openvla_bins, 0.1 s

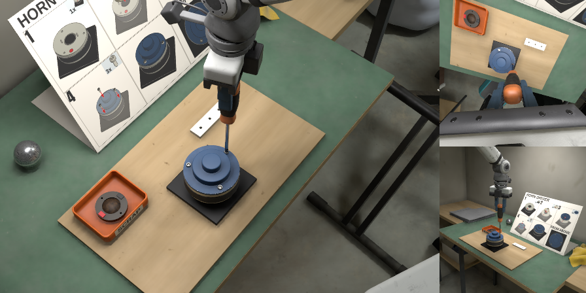R 14 -82 960, -1 54 84, 29 -81 51, 29. Camera 1014, 1 -54 -84

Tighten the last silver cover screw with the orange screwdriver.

129 127 127 128 109 97 0
